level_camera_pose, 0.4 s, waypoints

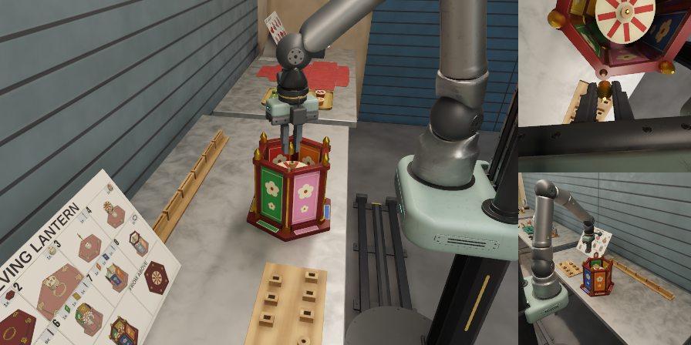R 74 428 828, 0 100 0, 95 0 31, 18. Base. Camera 1514, 0 52 86, 100 0 0
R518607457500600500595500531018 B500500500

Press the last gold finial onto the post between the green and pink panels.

R519611457500600499596500528000 B500499500
